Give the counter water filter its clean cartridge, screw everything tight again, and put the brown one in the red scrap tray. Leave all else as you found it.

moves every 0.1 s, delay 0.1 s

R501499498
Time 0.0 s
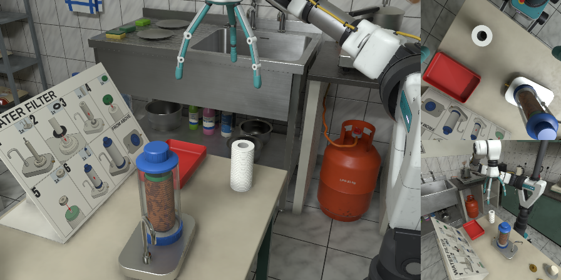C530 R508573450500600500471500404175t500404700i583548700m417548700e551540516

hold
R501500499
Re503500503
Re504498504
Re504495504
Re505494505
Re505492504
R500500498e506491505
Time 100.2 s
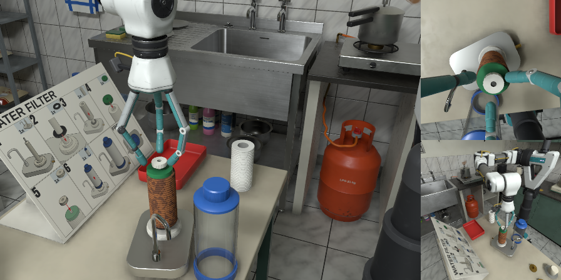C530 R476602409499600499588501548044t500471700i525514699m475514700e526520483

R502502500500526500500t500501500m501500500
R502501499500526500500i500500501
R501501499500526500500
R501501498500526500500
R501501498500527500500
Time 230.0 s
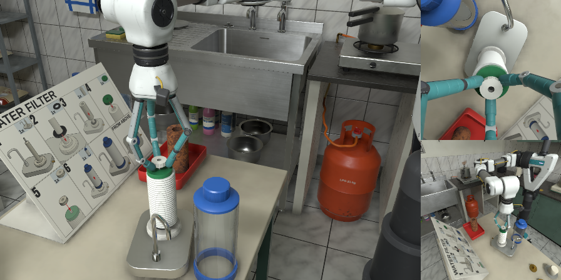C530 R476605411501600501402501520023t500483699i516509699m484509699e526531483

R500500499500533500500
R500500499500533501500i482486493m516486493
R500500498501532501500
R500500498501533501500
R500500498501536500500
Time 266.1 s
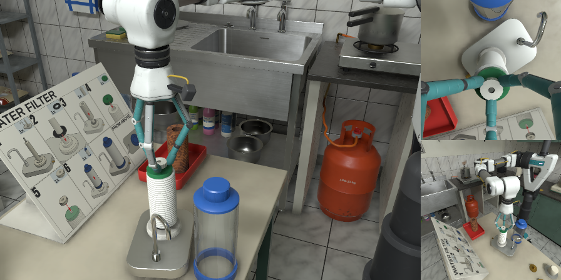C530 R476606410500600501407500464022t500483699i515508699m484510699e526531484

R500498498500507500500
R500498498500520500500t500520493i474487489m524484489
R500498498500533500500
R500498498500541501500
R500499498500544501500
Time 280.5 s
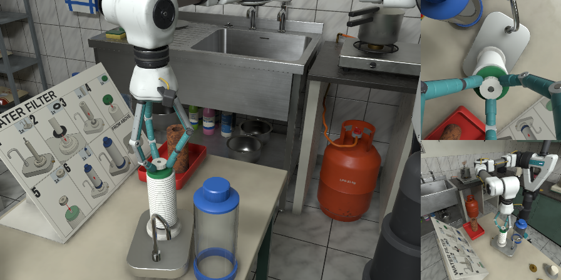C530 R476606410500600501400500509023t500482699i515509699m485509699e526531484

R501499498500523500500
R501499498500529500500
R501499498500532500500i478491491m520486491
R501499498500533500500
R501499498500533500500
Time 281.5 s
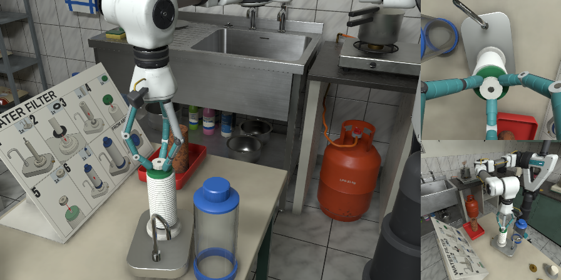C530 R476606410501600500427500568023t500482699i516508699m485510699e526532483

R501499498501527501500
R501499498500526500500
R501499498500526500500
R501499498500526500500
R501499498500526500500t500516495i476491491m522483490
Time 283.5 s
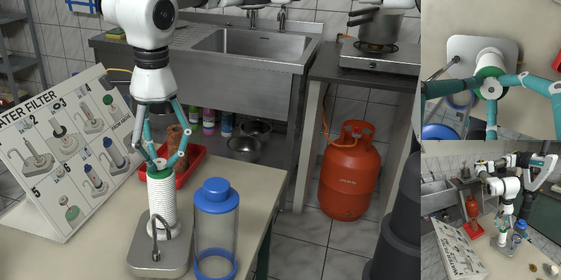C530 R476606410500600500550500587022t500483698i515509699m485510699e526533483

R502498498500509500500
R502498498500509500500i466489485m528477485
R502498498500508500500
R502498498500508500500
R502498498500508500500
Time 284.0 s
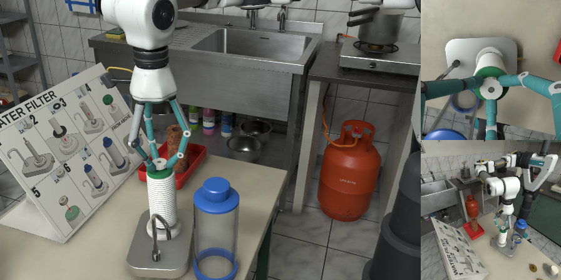C530 R476606410500600500560500580022t500483698i515509699m485510699e526533483

R502498498500509500500
R502498498500509500500
R502498498500509500500i466490485m529478485
R502498497500509500500
R502498497500508500500
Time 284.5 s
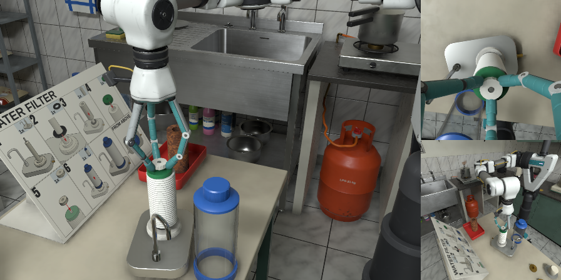C530 R476606410500600500569500573022t500483698i515509699m485510699e526533483

R502498497500508500500
R502498497499508501500
R502498497499509501500
R502498497500509500500
R502498497500509500500i465491485m529477485
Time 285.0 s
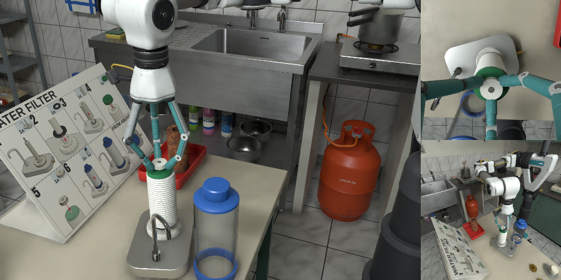C530 R476606410499600500576500564022t500483698i515509699m485510699e526534483

R502498497500508500500
R501499498500500500500
hold
hold
hold
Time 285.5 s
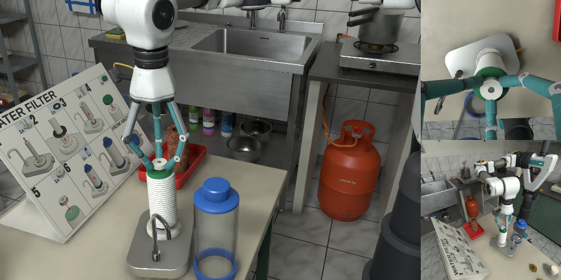C530 R476606410500600500580500559022t500483698i515509699m484510699e526534483

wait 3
R501499498
R501499498500501500500
R501499499500503500500
R501499499500505500500
R502499498500506500500
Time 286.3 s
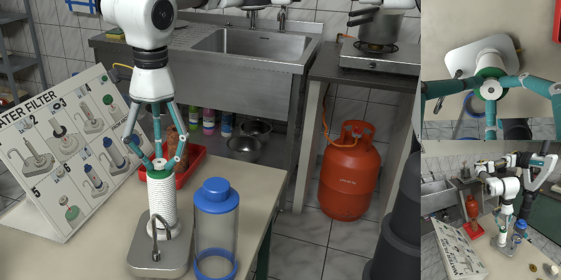C530 R476606410500600500580500559022t500483698i514510699m484509699e526534483

R502499498500506501500
R502498498500507501500t500519494m530479485
R501498498500507500500
R501498498500507500500
R501498498500507500500
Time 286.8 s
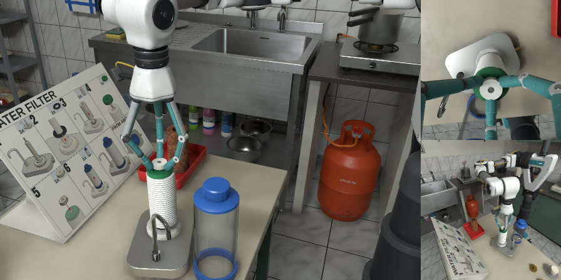C530 R476606410500600500585500552022t500483698i514509699m484510699e526534483

R501498498500507500500
R501498498500507500500
R502498498500507500500
R501498498500507500500
R501498498500507501500
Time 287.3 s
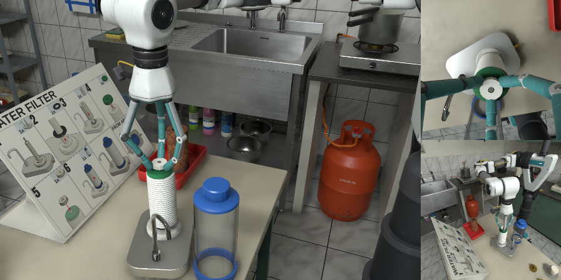C530 R476606410500600500589500545022t500483698i515509699m485510699e526534483

R501498498501507501500
R501498498501507501500
R501498498500507500500
R501498498500507500500
R501498498500507500500
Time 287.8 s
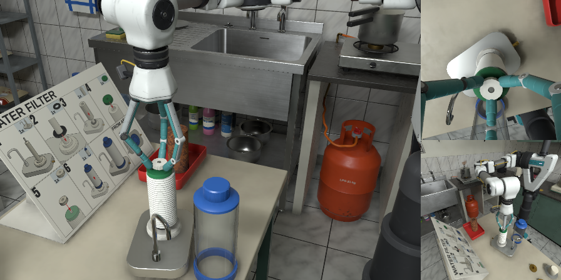C530 R476606410499600500593501537022t500483698i515509699m485510699e526534483

R501498498500507500500
R501499498500507500500
R501499498500507500500
R501499498500507500500
R501499498500507500500
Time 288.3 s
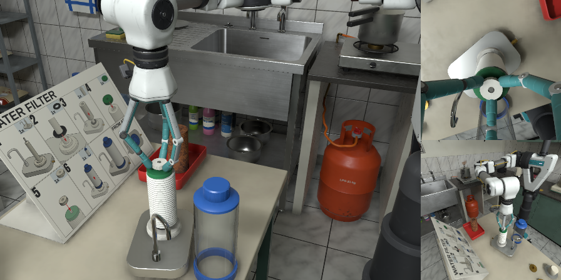C530 R476606410500600500596500529022t500483698i515509699m485510699e526534483

R501499498500507500500
R501499498500507500500
R501499498500506500500
Rt500518495i465492485m529477485
R501499498500504501500
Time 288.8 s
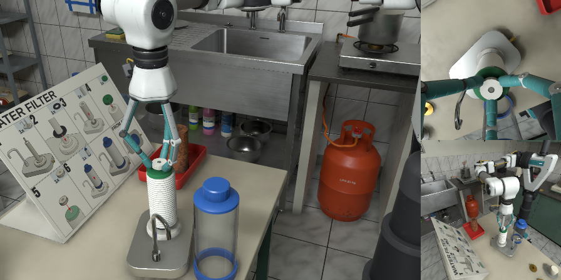C530 R476606410500600500598500521022t500483698i515509699m485510699e526534483

hold
R501499498501503500500
R500499498501503500500
hold
R501500498500503500500
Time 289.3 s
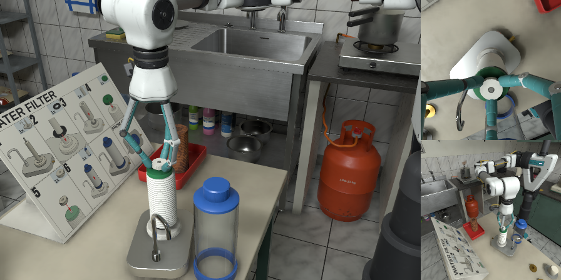C530 R476606410499600500598500517022t500483699i515509699m485510699e526534483

hold
R501500498500503500500
R501500498500503500500t500518494i464493485m528476485
hold
R501500498500502500500
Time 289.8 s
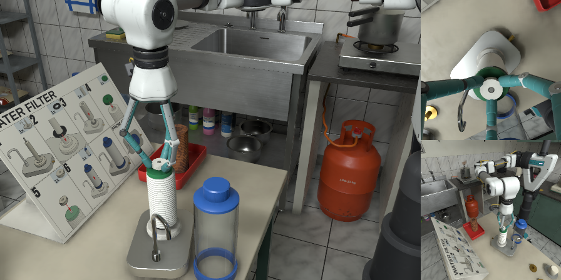C530 R476606410499600500599501515022t500483699i515509699m485510699e526534483

hold
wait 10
Ri464494485m528476484
hold
hold
Rt500522492i460491482m536472479
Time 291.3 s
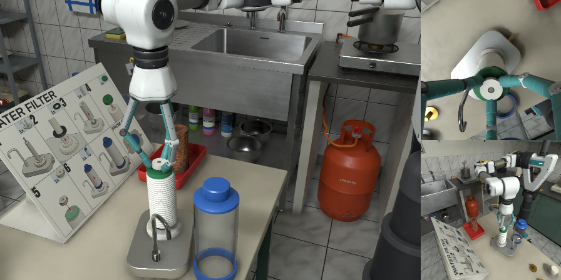C530 R476606410499600500599501514022t500483699i515509699m485510699e526534483

Rt500525490i457489479m540470475
R501499498i456489478
R501499498500502500500m538471477
R502499498500503500500
R502499498500504500500
R501499498501505500500
R501499497501505500500
R501499497501505500500
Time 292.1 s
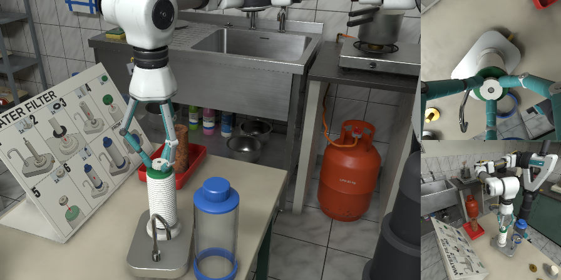C530 R476606410499600500599501511021t500483698i514509698m484510699e526534483

R501499498500505500500
R501499498500505500500
R501499498500505500500
R501499498500505501500
hold
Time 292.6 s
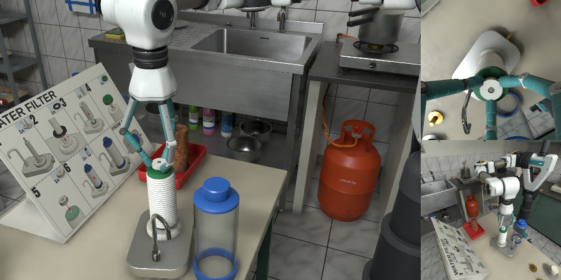C530 R476606410500600500600500505021t500484698i514509698m485510699e526534483

R501499498500504500500
R501499498500505500500
R501499498500505500500
R501499498500505500500
R501499498500504500500
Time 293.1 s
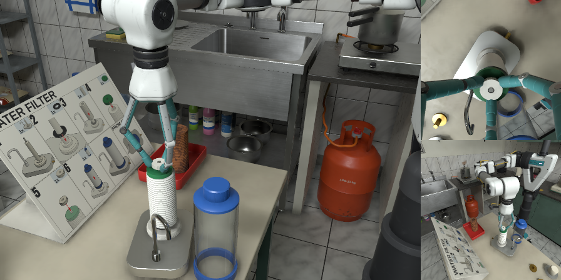C530 R476606410499600500600501499021t500484698i514509698m485510699e526535483

hold
hold
hold
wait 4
R501499499501502500500
R501498499501503500500
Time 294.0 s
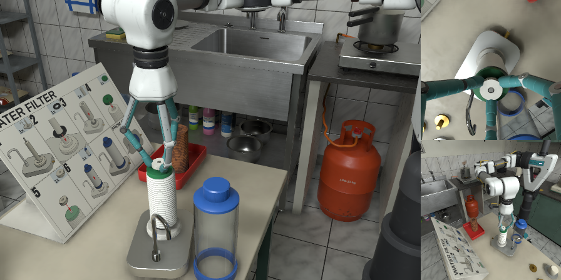C530 R476606410499600500600501496021t500484698i514509698m485510699e526535483

R501498499501505500500
R500498499500506500500
R500498499500507501500
R501499499500507501500
R501499499500508501500
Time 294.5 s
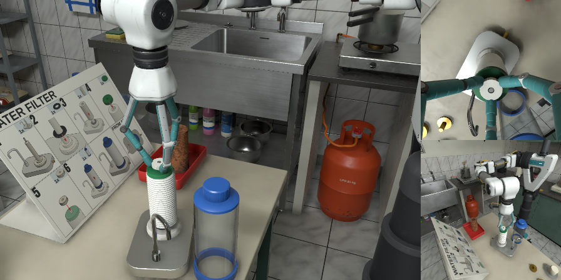C530 R476606410500600500600500491021t500484698i514509698m484510699e526535483

R500499499500508500500
R500499499500507500500
R500499498500507500500t500523491i456490479m539472477
R500499498500507500500
R500499498501508500500
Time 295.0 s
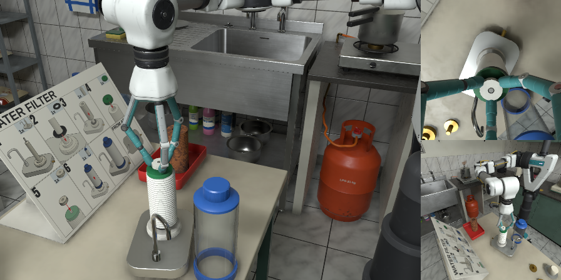C530 R476606410499600500599501483021t500484698i514509698m484510699e526535484

R500499498501507500500
R500499498501507500500
R500499498500507500500
R500498499500508500500
R500498499500508500500
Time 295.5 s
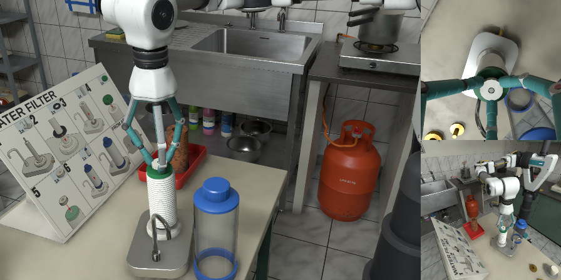C530 R476606410499600501597501474021t500484698i514510698m485511699e526535483

R500498498500508501500
R500498498500507501500
R500498498500507501500
R500498498500507500500t500522492i456491479m538470476
R500498498500506500500
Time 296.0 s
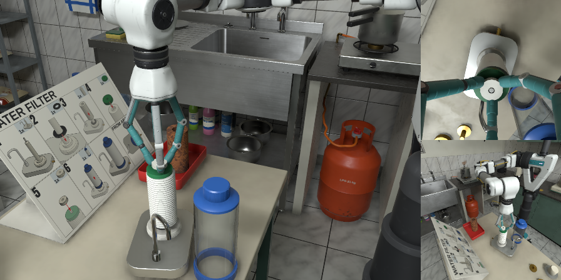C530 R476606410499600500594501466021t500484698i514509698m485511699e526535483

R500498498500505500500
hold
R500498498500503500500
R500498498500503500500
R501498498500503500500
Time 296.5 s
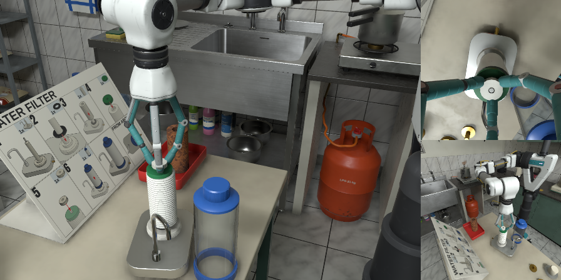C530 R476606410499600500592501461021t500484698i515509698m485511699e526535483

R501498498500503501500
R500498498500503501500
R500498498500503500500i455492479m538469476
R500498498501503500500
R500498498501503500500
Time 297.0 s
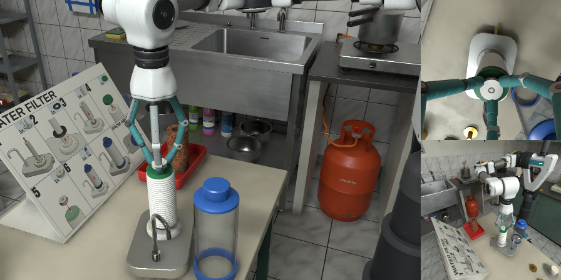C530 R476606410499600500591501458021t500484698i514509698m485511699e526535483

R500498498500504500500
R500499499500505500500
R500499499500506500500
hold
R500499499500504501500
